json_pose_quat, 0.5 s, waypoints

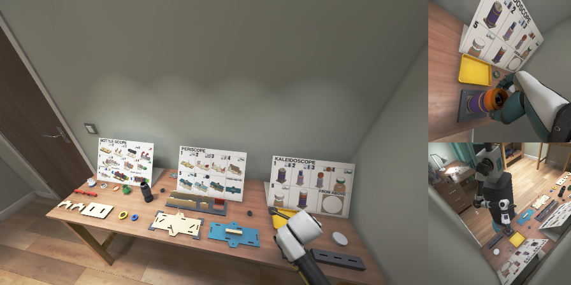R 309 -424 937, -12 -13 -98, 64 -77 3, 47, tips 15 13 124, 24 76 125, 6 75 125, -10 43 56, -22 42 51. Base. Camera 78 -21 1573, 83 -15 -53, -18 -98 0
{"arm": {"position": [0.309, -0.424, 0.937], "rotation": [0.042, 0.937, 0.337, -0.079], "gripper": 0.047, "thumb": [0.015, 0.013, 0.124], "index": [0.024, 0.076, 0.125], "middle": [0.006, 0.075, 0.125], "ring": [-0.010, 0.043, 0.056], "little": [-0.022, 0.042, 0.051]}, "base": [0.000, 0.000, 0.000]}

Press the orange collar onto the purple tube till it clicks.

{"arm": {"position": [0.309, -0.423, 0.929], "rotation": [0.043, 0.937, 0.337, -0.079], "gripper": 0.032, "thumb": [0.018, 0.047, 0.115], "index": [0.022, 0.058, 0.121], "middle": [0.006, 0.057, 0.119], "little": [-0.021, 0.041, 0.051]}}
